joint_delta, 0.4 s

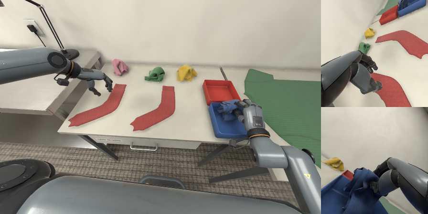R joints -37 34 19 135 -163 10 -155, 475 -323 901, 81 -3 -58, 58 -2 81, 6, tips 19 41 121, 25 64 125, 6 63 126, -13 57 121. L joints 45 112 -49 125 121 -41 -24, 491 331 933, 0 0 -100, -71 70 0, 36, tips 17 -20 124, 26 -73 125, 6 -73 125, -15 -74 121. Torso joints 565. Base. Head 6 52. Camera 125 8 1313, 61 6 -79, 10 -99 0

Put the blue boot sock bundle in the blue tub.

R451506513514552488467494t503526486i498476490m500487494r500498500 L500500500500500501499501t500500500i500500500m500500500r500500500 B500500500 E499500
